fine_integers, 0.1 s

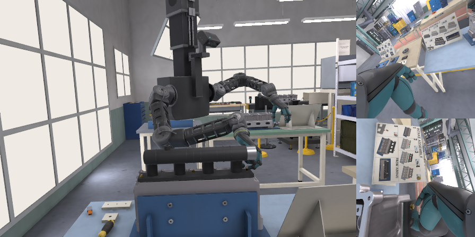R 667 -315 264, 4 -64 -76, 100 2 4, 6, tips 17 31 106, 18 62 108, 6 44 74, -10 40 66. L 430 397 348, 0 -1 -100, -99 17 0, 80, tips 15 1 124, 23 -95 125, 6 -95 126, -10 -40 66. Base. Camera 1209 -1083 583, -76 63 -12, 64 76 -5
66693,-31496,26389,17919,18085,-6156,631,1705,3149,10614,1810,6202,10776,646,4358,7412,-990,4044,6561,43040,39683,34809,20188,-24009,100,8050,1500,85,12431,2340,-9473,12509,621,-9457,12560,-976,-4009,6607,0,0,0

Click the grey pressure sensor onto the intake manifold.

65508,-29710,28230,17921,18088,-6156,669,1631,3157,10612,1763,6143,10770,644,4366,7431,-988,4036,6552,43062,39691,34818,20190,-24012,101,8033,1504,113,12431,2343,-9518,12539,621,-9506,12545,-973,-4002,6607,4,-3,5
